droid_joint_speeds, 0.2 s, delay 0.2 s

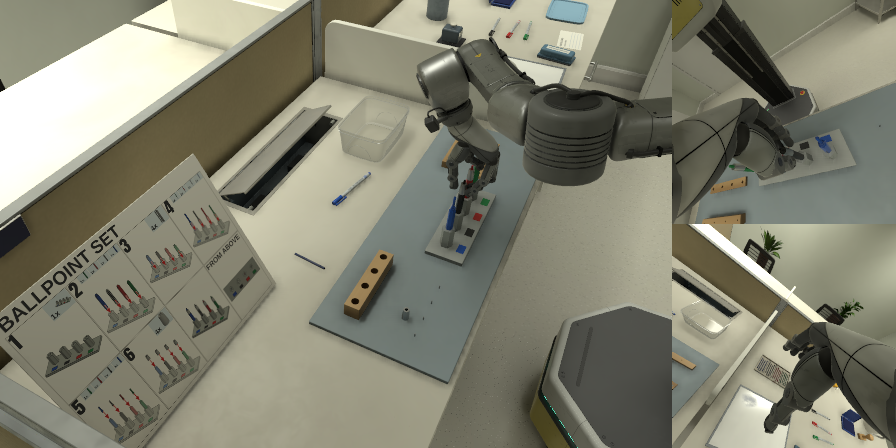R joints 63 76 -30 103 -105 89 -143, 605 -319 417, 0 0 -100, 100 0 0, 104, tips 9 -10 133, 25 112 135, 7 113 135, -11 113 131. L joints 74 54 -78 99 112 -88 -109, 572 224 135, 15 5 -99, 96 24 16, 15, tips 16 -35 134, 26 -64 135, 6 -67 135, -11 -46 62. Torso joints 715. Base. Camera 394 1125 865, 33 -65 -69, -89 -46 1

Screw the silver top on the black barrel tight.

[0.02, 0.00, 0.00, -0.02, 0.01, 0.02, -0.01, 0.00, 0.000, 0.000, 0.000, 0.000, 0.000, 0.000, 0.000, 0.000, 0.000, 0.000, 0.000, 0.000, -0.08, 0.41, -0.10, 0.45, -0.30, 1.11, 1.98, 0.80, 0.000, 0.000, 0.000, 0.000, 0.005, 0.000, 0.000, 0.000, 0.000, 0.000, 0.000, 0.006, -0.010, 0.000, 0.000, 0.00]
